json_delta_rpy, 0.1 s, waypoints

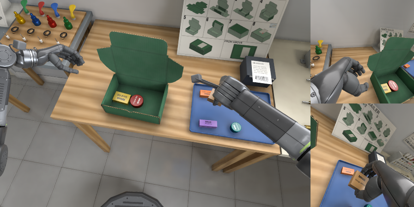R 577 -368 902, 0 0 -100, 90 -44 1, 45, tips 14 15 124, 21 75 125, 4 75 126, -12 75 122, -27 71 109. L 651 167 970, -14 -71 -69, -98 20 0, 30, tips 15 -24 124, 21 -69 125, 4 -69 125, -12 -70 122, -27 -71 109. Base. Camera 213 -151 1528, 46 3 -89, 4 -100 -1

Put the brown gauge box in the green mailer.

{"right": {"position": {"x": -10.1, "y": 60.9, "z": 4.9}, "rotation": {"roll": 0.0, "pitch": 0.1, "yaw": 3.9}, "grip": 0.32, "thumb": {"thumb_x": -0.5, "thumb_y": 19.0, "thumb_z": -3.0}, "index": {"index_x": -0.3, "index_y": -9.5, "index_z": -1.7}, "middle": {"middle_x": 0.2, "middle_y": -6.7, "middle_z": -1.4}, "ring": {"ring_x": 0.4, "ring_y": -2.8, "ring_z": -0.4}, "little": {"little_x": 0.0, "little_y": 0.7, "little_z": 0.0}}, "left": {"position": {"x": -0.4, "y": 0.5, "z": -2.1}, "rotation": {"roll": -0.1, "pitch": 0.1, "yaw": 0.0}, "index": {"index_x": 0.0, "index_y": -0.5, "index_z": -0.6}, "middle": {"middle_x": 0.0, "middle_y": 0.2, "middle_z": 0.1}, "ring": {"ring_x": 0.0, "ring_y": -0.2, "ring_z": 0.0}, "little": {"little_x": -0.1, "little_y": -0.1, "little_z": 0.0}}, "base": {"forward": -0.3, "left": 0.0, "turn_left": 0.0}}
